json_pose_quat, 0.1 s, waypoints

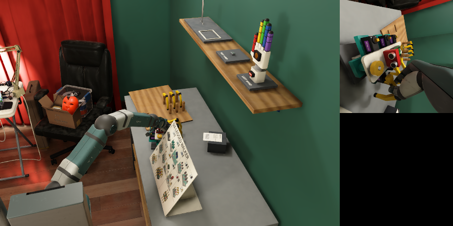R 523 -616 115, -14 -60 -78, 98 -20 -3, 0, tips 17 38 124, 16 58 125, 7 45 63. Base. Camera -826 -222 1258, 78 -22 -58, -27 -96 0
{"arm": {"position": [0.523, -0.616, 0.115], "rotation": [0.197, 0.728, 0.602, -0.262], "gripper": 0.000, "thumb": [0.017, 0.038, 0.124], "index": [0.016, 0.058, 0.125], "middle": [0.007, 0.045, 0.063]}, "base": [0.000, 0.000, 0.000]}

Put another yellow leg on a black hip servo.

{"arm": {"position": [0.523, -0.615, 0.115], "rotation": [0.197, 0.728, 0.601, -0.263], "thumb": [0.019, 0.064, 0.112], "index": [0.021, 0.030, 0.110]}, "base": [0.000, 0.000, 0.001]}
